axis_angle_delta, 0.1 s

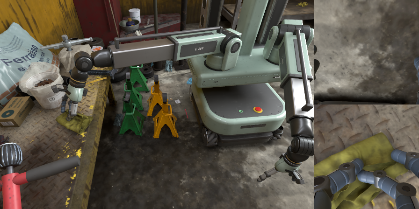R 346 -896 477, 25 -46 -85, -88 -47 0, 13, tips 0 -13 146, 12 40 147, -12 -5 136. L 566 -18 196, 0 0 -100, 0 -100 0, 126, tips 0 75 145, 12 -74 147, -12 -74 147. Camera 916 -546 1024, -73 3 -68, 8 100 -4

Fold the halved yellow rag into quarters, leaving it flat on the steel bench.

right position: 0.2 0.0 0.8; gripper: 1.0; thumb: 0.0 0.2 -0.1; index: 0.0 0.0 0.0; middle: 0.0 -0.4 -0.3
left position: 0.0 0.0 0.0
